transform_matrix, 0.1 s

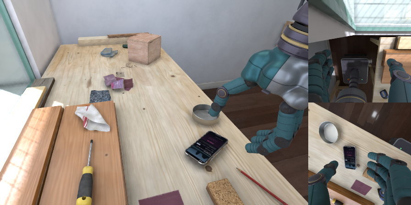R -28 -612 143, 6 -12 -99, -45 88 -14, 111, tips 0 -98 235, 37 42 234, 0 41 234, -37 42 234. L 646 -92 237, 0 0 -100, 0 -100 0, 202, tips 0 120 232, 37 -117 234, 0 -117 234, -37 -117 234. Camera 317 -334 480, -22 -79 -58, -97 26 2
right matrix: -0.890 -0.452 0.065 -0.028 -0.456 0.881 -0.125 -0.612 -0.001 -0.140 -0.990 0.143; gripper: 0.111; thumb: 0.000 -0.098 0.235; index: 0.037 0.042 0.234; middle: 0.000 0.041 0.234; ring: -0.037 0.042 0.234
left matrix: 1.000 0.000 -0.001 0.646 0.000 -1.000 0.002 -0.092 -0.001 -0.002 -1.000 0.237; gripper: 0.202; thumb: 0.000 0.120 0.232; index: 0.037 -0.117 0.234; middle: 0.000 -0.117 0.234; ring: -0.037 -0.117 0.234

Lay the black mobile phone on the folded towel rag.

right matrix: -0.890 -0.452 0.066 -0.030 -0.456 0.881 -0.126 -0.608 -0.001 -0.142 -0.990 0.173; gripper: 0.147; thumb: 0.000 -0.094 0.232; index: 0.037 0.088 0.235; middle: 0.000 0.087 0.235; ring: -0.037 0.088 0.235
left matrix: 1.000 0.000 -0.001 0.647 0.000 -1.000 0.001 -0.092 -0.001 -0.001 -1.000 0.237
